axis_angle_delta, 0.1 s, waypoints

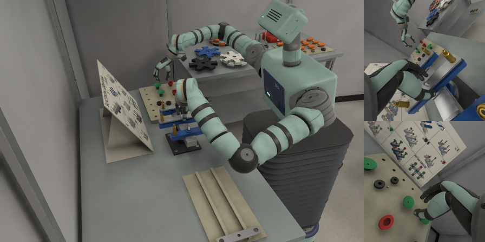R 537 -380 89, 0 0 -100, 99 12 0, 27, tips 13 20 104, 18 60 106, 3 59 105. L 506 5 117, 4 -3 -100, -11 99 -4, 36, tips 12 -15 104, 18 -63 105, 3 -63 105. Base. Camera 656 911 750, -13 -80 -58, -98 18 -3

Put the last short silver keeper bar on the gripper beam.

right position: 0.0 0.1 0.0; rotation: -1.00 -0.07 -0.02 0.1; gripper: 2.7; thumb: 0.0 0.0 0.0; index: 0.1 0.0 0.0; middle: 0.0 0.0 0.0
left position: 0.0 -0.1 1.6; rotation: 0.70 -0.37 -0.62 0.6; gripper: 3.6; thumb: 0.0 0.0 0.0; index: 0.0 0.0 0.0; middle: 0.0 0.0 0.0
base: 0.0 -0.1 0.0
